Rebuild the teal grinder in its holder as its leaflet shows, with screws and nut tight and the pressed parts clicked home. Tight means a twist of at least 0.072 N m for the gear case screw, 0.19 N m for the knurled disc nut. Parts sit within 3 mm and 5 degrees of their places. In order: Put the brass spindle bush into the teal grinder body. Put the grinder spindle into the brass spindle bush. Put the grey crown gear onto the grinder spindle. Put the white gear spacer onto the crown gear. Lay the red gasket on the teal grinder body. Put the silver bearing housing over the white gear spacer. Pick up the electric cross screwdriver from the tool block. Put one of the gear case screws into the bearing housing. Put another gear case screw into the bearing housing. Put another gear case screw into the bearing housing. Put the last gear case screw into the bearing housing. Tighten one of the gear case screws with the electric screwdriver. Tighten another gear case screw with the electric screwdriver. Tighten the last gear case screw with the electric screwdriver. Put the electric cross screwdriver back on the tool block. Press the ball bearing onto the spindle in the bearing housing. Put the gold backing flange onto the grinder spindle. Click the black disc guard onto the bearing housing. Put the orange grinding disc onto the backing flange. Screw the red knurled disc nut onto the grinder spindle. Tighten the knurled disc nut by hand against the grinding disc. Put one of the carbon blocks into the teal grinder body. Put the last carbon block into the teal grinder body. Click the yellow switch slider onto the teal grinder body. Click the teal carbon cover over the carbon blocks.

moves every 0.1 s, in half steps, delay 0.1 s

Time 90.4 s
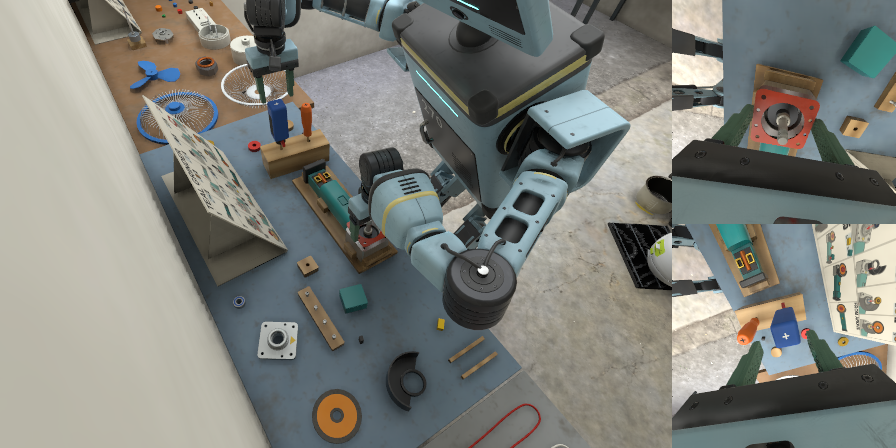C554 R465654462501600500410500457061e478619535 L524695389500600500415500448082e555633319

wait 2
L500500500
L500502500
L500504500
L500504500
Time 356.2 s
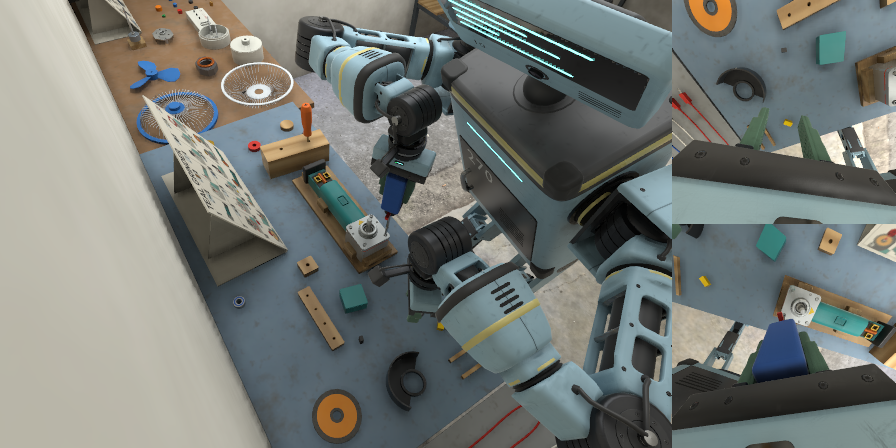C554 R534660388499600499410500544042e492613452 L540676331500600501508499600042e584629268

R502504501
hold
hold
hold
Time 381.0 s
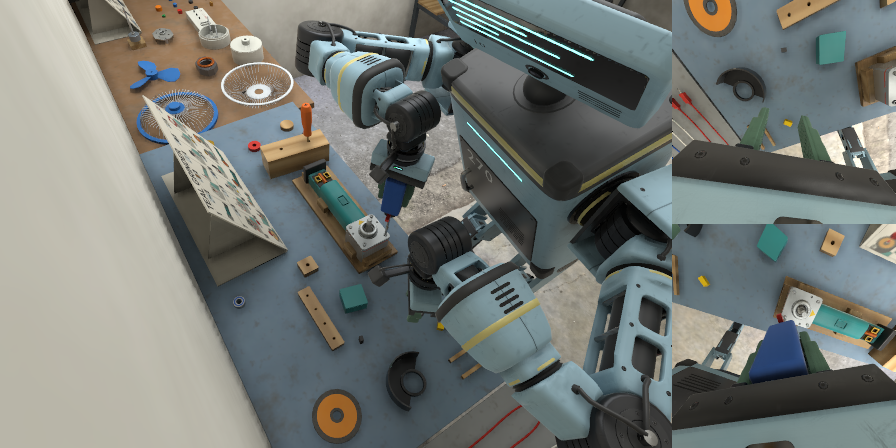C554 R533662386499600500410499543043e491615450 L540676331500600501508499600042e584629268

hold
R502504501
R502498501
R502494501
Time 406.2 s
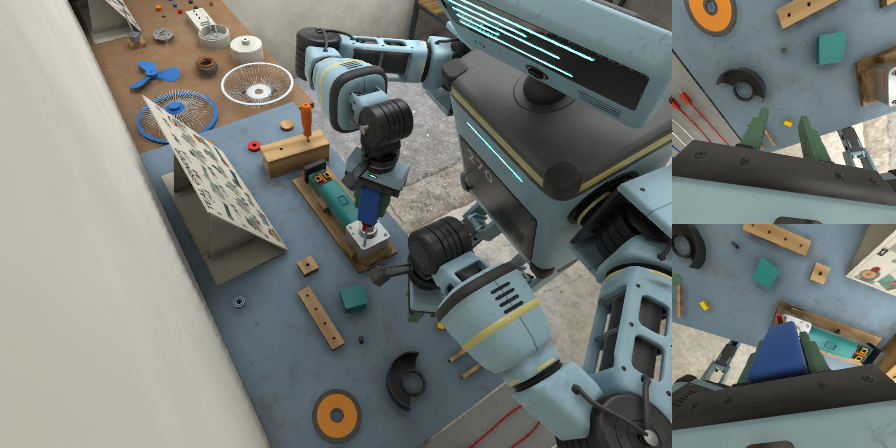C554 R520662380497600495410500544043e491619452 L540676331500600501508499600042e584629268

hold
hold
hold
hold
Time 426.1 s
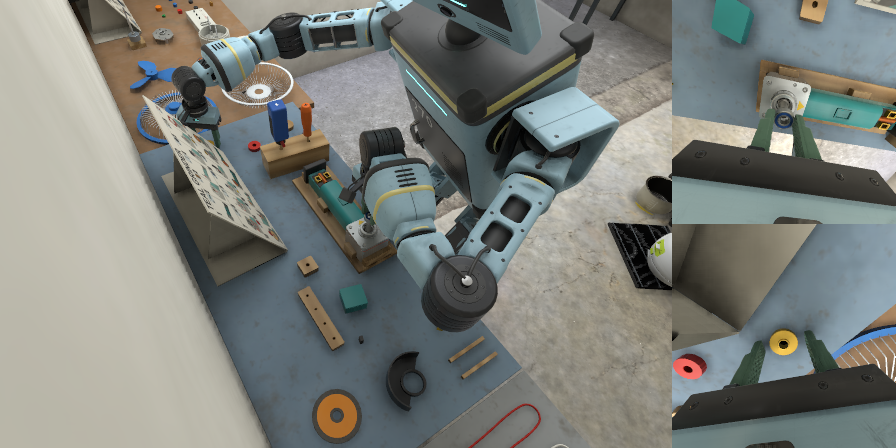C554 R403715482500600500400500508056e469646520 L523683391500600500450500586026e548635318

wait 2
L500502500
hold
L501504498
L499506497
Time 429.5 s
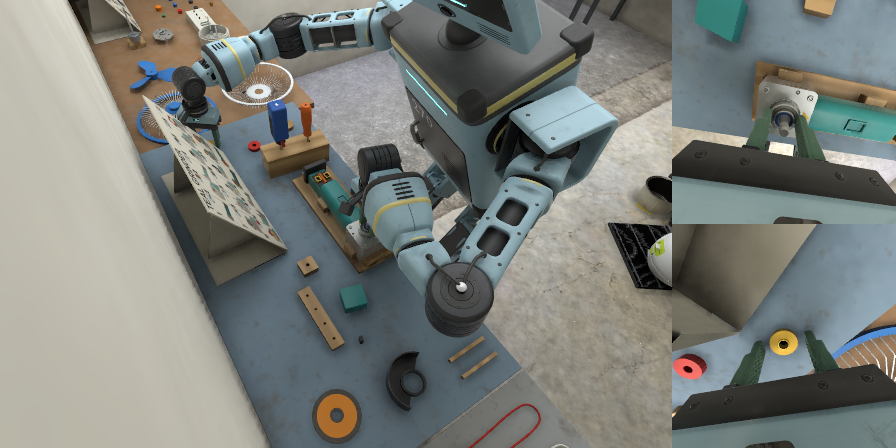C554 R403715482500600500400500508056e469646520 L523693390500600500450500586038e550640318

hold
hold
hold
R498500499500500500492 L500498500
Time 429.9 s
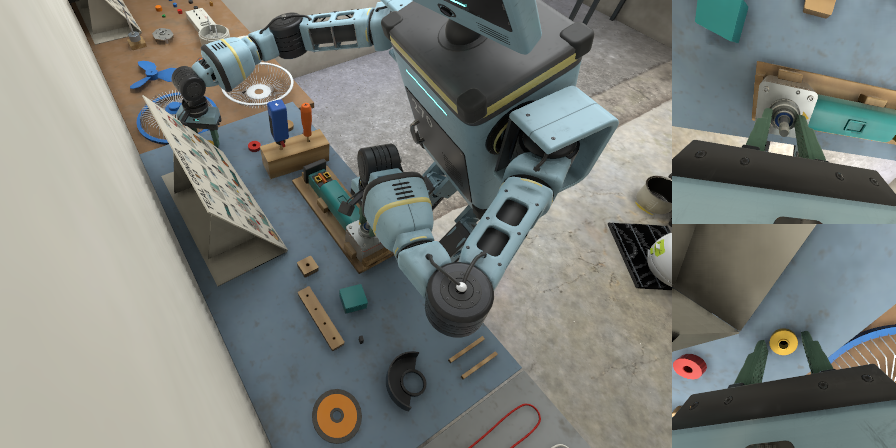C554 R403715482500600500400500508048e469646520 L523693390500600500450500586033e550640318

R499502497 L500494500
R501502498500500500490 L500490500500500500496
L500490500
L500490500
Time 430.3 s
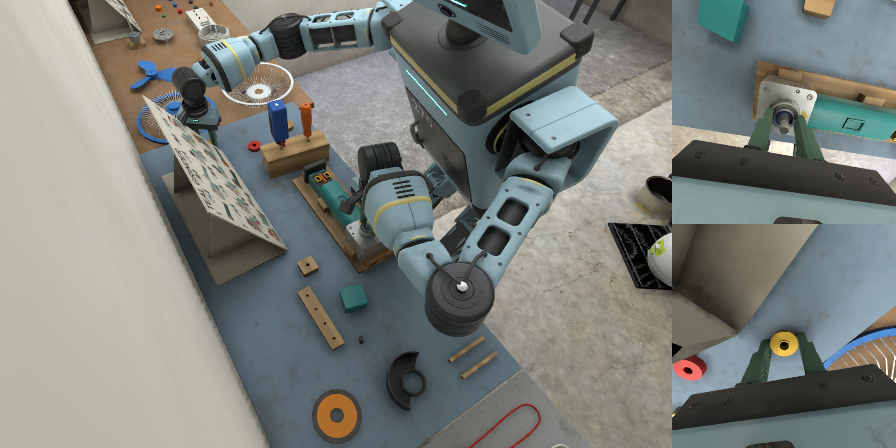C554 R403715482500600500400500508036e469646520 L523692390500600500450500586029e550640318

hold
R500500500500500500492
R500500500500500500490 L500500500500500500486
hold
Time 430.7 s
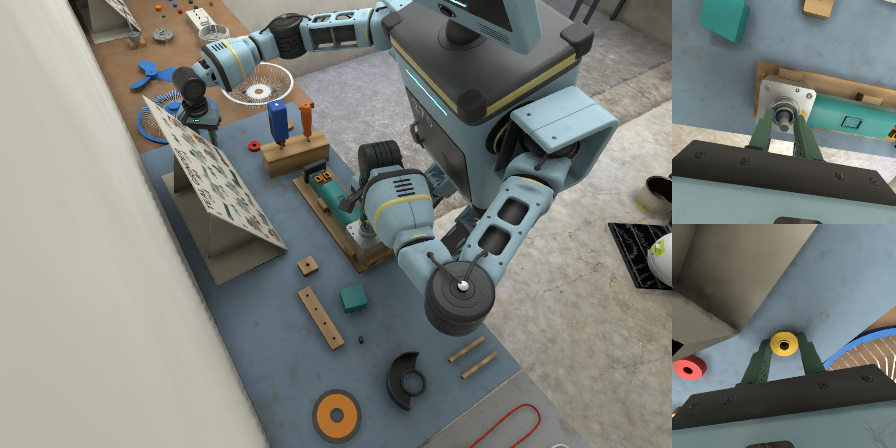C554 R403715482500600500400500508036e469646520 L523691390500600500450500586022e549639318

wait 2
L500502500
L500508500
L500514500
L500514500
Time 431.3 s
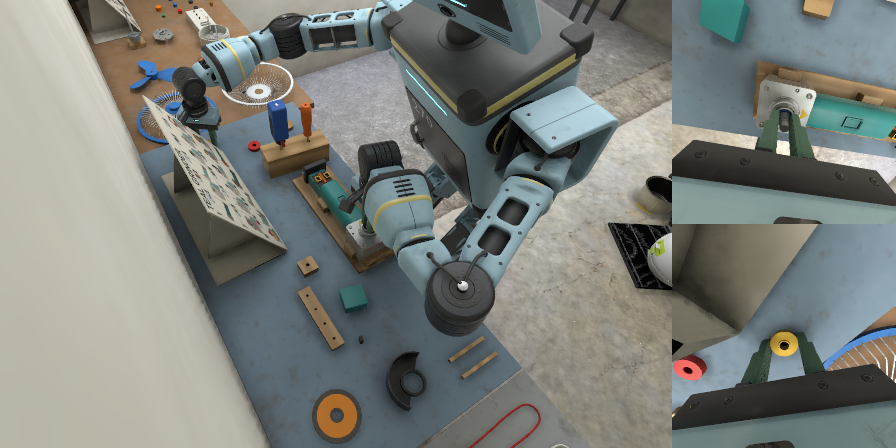C554 R403715482500600500400500508036e469646520 L523692390500600500450500587015e550639318

L500516500
L501518498
hold
hold
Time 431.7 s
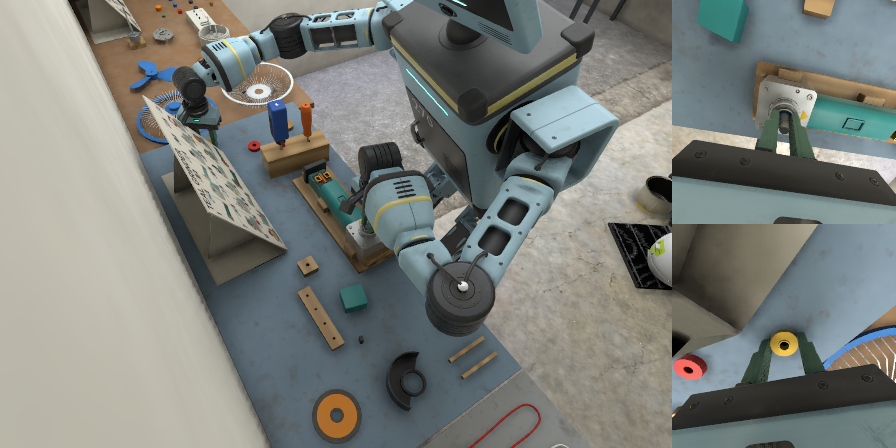C554 R404715482500600500400500508036e469646520 L523692390499600500450499587015e550640318

hold
L500520500
hold
hold
L501518498
hold
hold
hold
L500520500
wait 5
R498496499 L500514500500500500504
R500490500 L500508500500500500505
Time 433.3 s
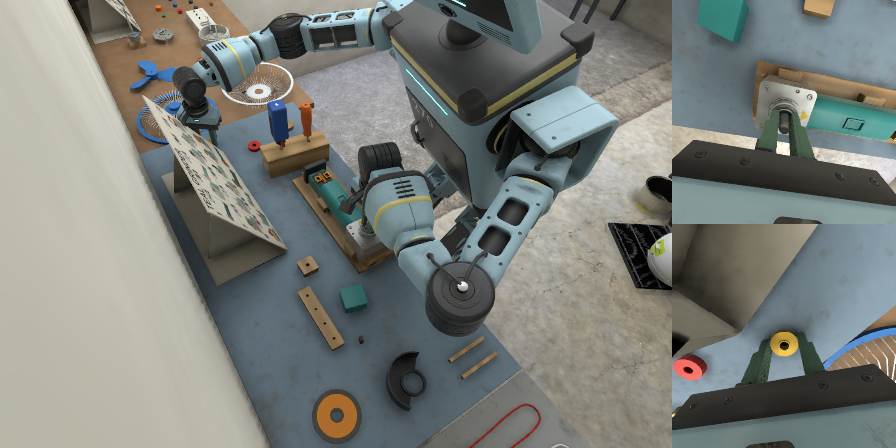C554 R404715482500600500400500508036e469646520 L523692390499600500450499587015e550640318

R499478502 L500496500
R501468503 L501480498500500500509
R506454501 L502460492500498500500
R512442502500502500500 L505448482500496500508
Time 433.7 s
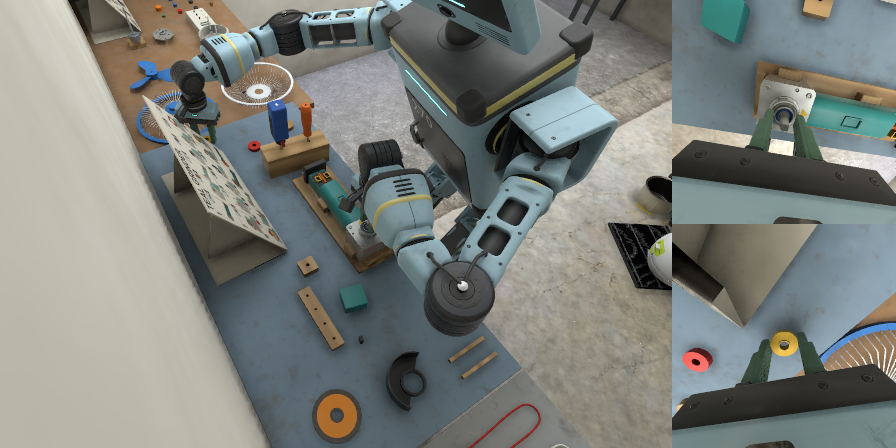C554 R404709482500600500400500508036e469644522 L523689390500600500450499586029e549639318

R517430503 L509454464500492500500
R522424506501504498500 L512468445500488500506
R527420506501506498500 L518488427500480500500
R531416506498506499500e508462534 L521504413500476500505
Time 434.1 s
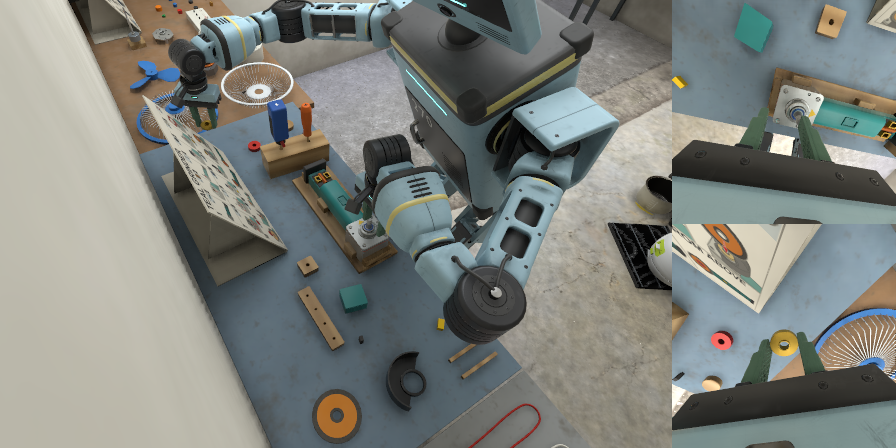C554 R408694483500600500401500510036e470639528 L525681381499600500443499582043e556634313

R537416503498506499500 L522514404500474500500
R545418498501508498500 L521516402500472500505
R551426487501508498500 L523516403498470499500
R555428480500508500500 L524516401498472499505
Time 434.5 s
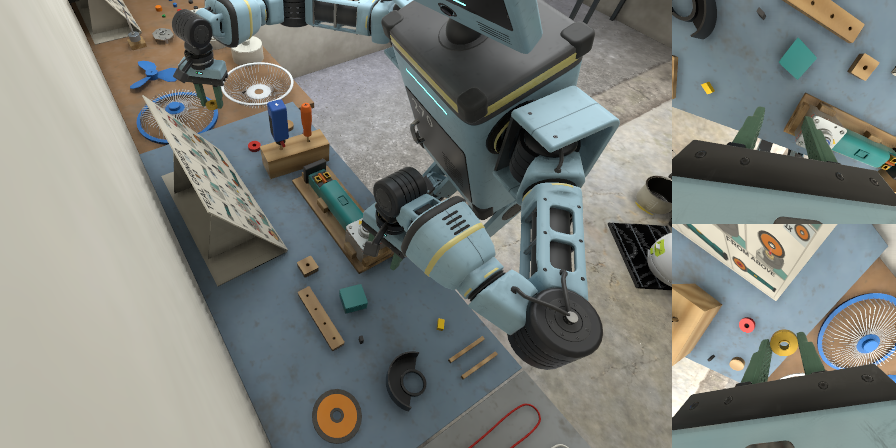C554 R416676483500600500401500516036e472631535 L530683360499600501428499569053e579633304

R561432477500510500500 L524518401500472500500
R568436474499510497500 L523520405500472500505
R567440471499512497500 L524520408498472499500
R566444468501512498500e500468500 L523522410498474499500
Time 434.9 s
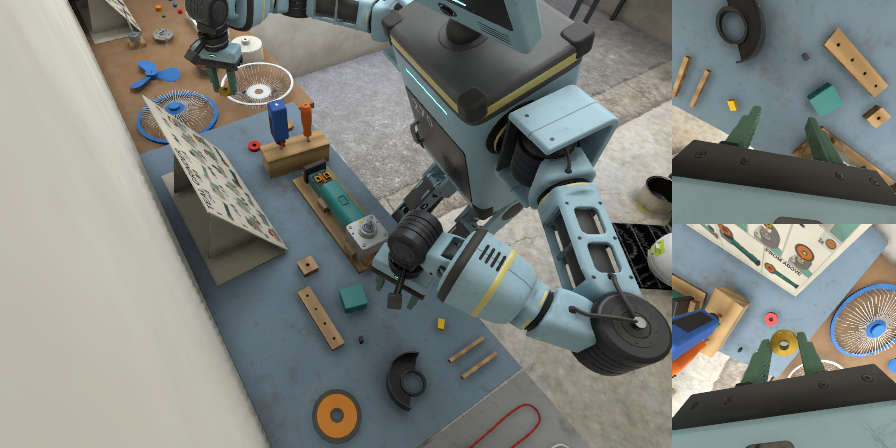C554 R430661478499600500403499523036e473627538 L535687339499600500415499552063e600632302

R567452462501510498500e499458497 L523526410500476500500
R570462457499512497500e498460492 L526530413500476500500
R571476448499512497500 L524534417500478500500
R568486440498512499500 L519538421499482502504
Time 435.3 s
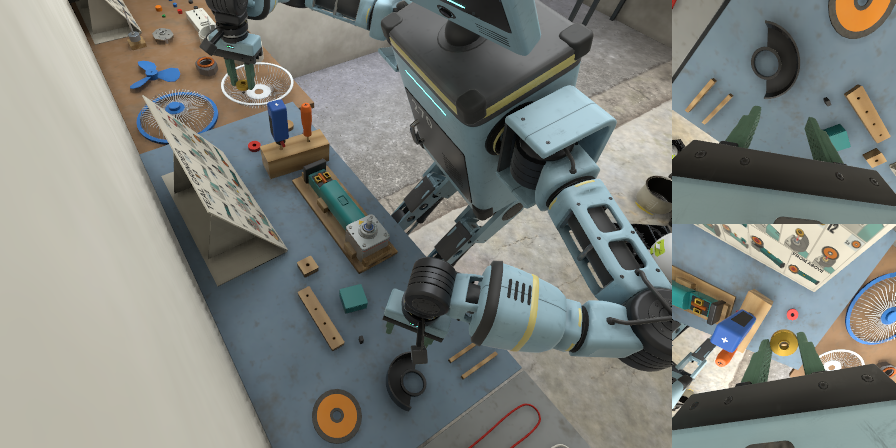C554 R444652470500600500405500531036e473620538 L540693320500600501407500536063e614630303

R569496433500512500500 L518544432498486499500
R569498433500512500500e486476460 L513542448498488499497
R571498434498512499500e489466459 L509534468e503498502
R571500439499512497500 L506526485
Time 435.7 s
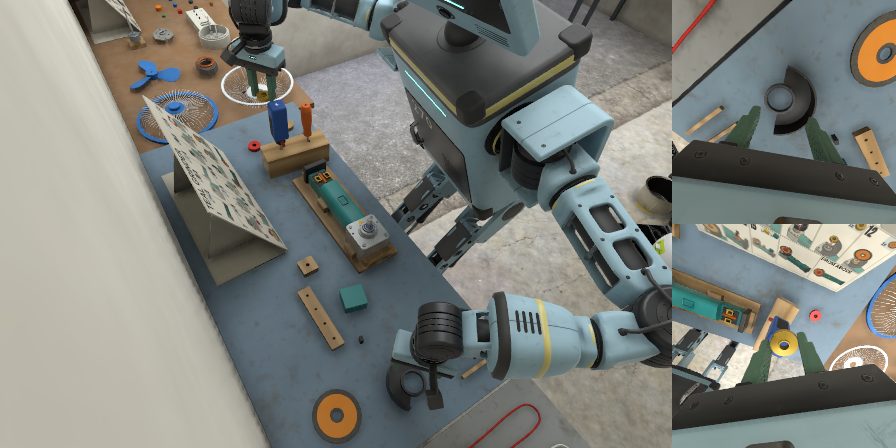C554 R459651456499600500408499540036e470616531 L543702307500600500403500526064e618630304

R569506438499512497500 L501518494499498502500
R566520439501512498500e485494446 L502514501
R564526439500512500500 L500504500
R564534444500514500500
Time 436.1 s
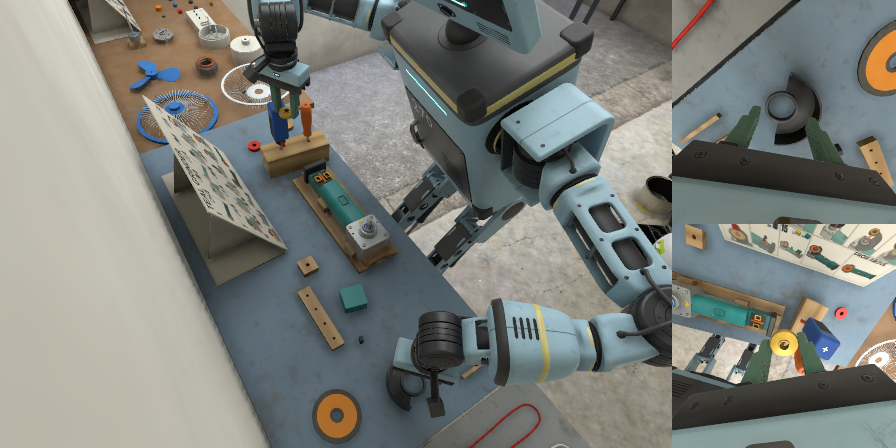C554 R474653443500600501412500548036e467613519 L544706306500600500403500525064e618630304

R557542447498514499500
R552550451498512499500
R546546459498510499500
R538536469500508500500
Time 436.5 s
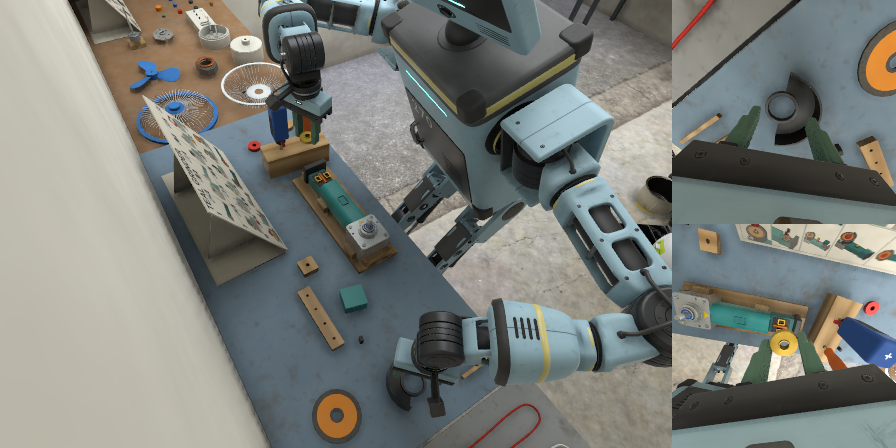C554 R486663432500600500417500556036e465615506 L544706306499600500403499525064e619631304

R527524481500506500500
R516514488
R506506494
R501502498
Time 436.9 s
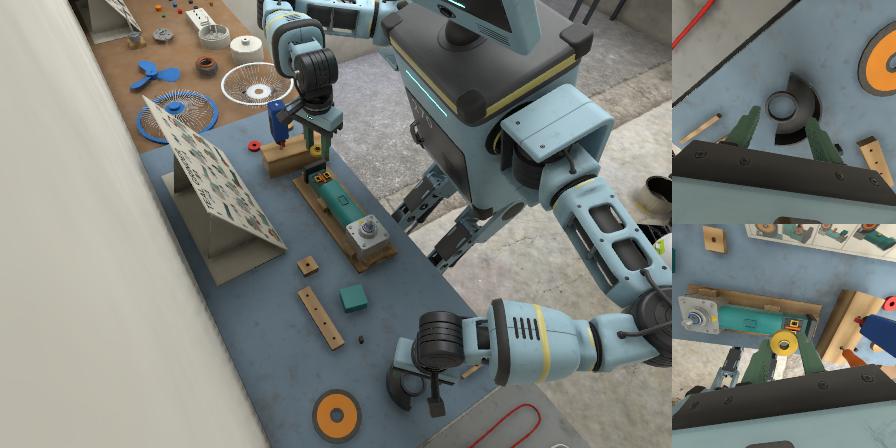C554 R491667428500600500419500559036e464617500 L544706306499600500403499525064e619631304

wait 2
L501502498
L503506499
L505510498
L504512497
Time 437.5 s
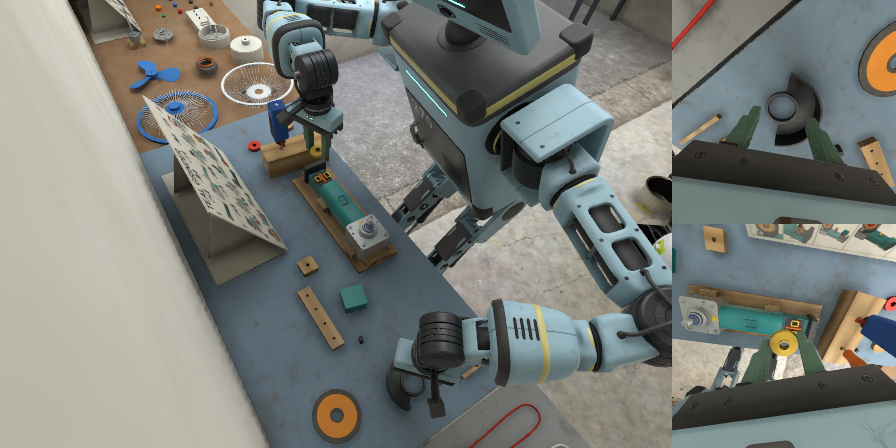C554 R491667428500600500419500559036e464617500 L544706306499600500403499525064e619631304

L501514498
L501516498
L503514499
L503514499
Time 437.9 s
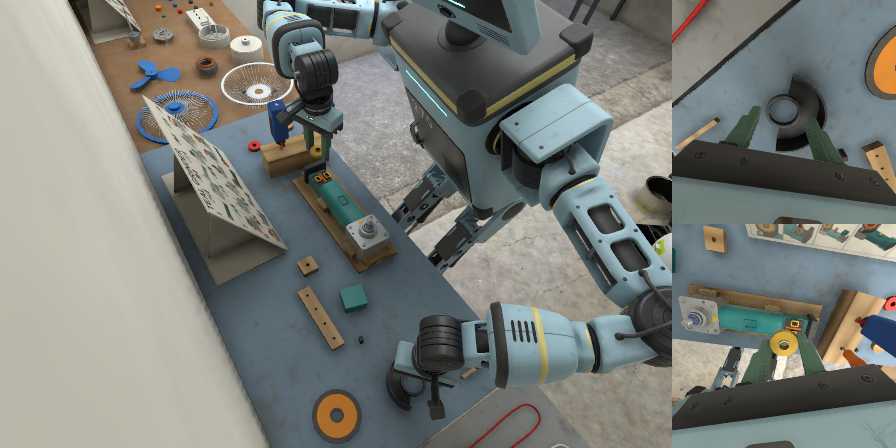C554 R491667428500600500419500559036e464617500 L545709305499600500403499525064e618631304

L500514500
L500514500
L500512500
L500512500
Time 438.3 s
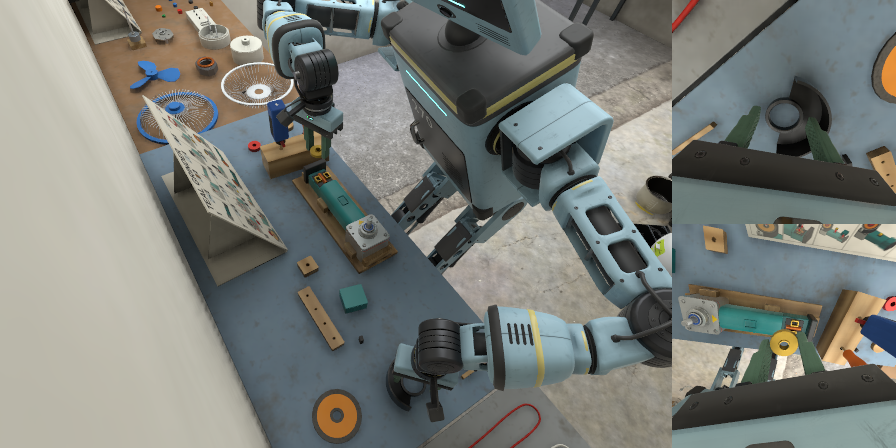C554 R491667428500600500419500559036e464617500 L545712305499600500403499525064e618632304

L500508500
L500504500
L500502500
hold
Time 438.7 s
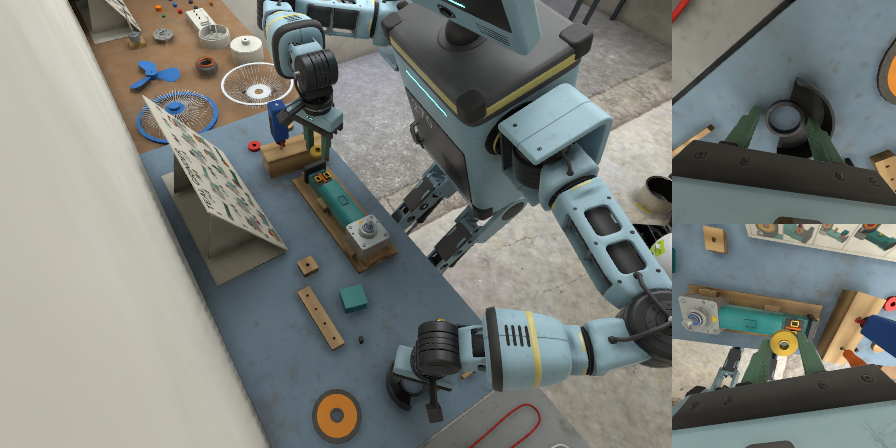C554 R491667428500600500419500559036e464617500 L545714305499600500403500525064e618632304

hold
hold
L499500502500500500496
L496498503500500500492
hold
